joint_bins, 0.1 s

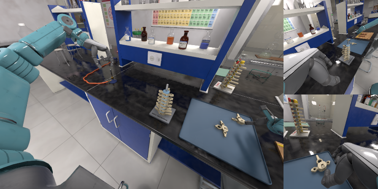R joints 90 51 -110 74 41 -38 123, 665 -409 66, 46 31 -83, 57 -82 0, 29, tips 16 17 107, 16 77 108, 6 44 74. L joints 110 62 -87 56 130 -91 -24, 501 402 325, -27 -39 -88, -82 57 0, 29, tips 15 -17 125, 15 -77 126, 6 -43 74. Torso joints 360. Base. Head 23 40. Camera 129 33 527, 71 30 -64, 40 -92 0

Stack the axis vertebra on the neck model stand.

126 127 128 125 128 130 128 77 128 128 128 128 128 128 128 128 128 128 128 128 128 128 128 128 78 128 128 128 128 128 128 128 128 128 128 128 128 128 128 128
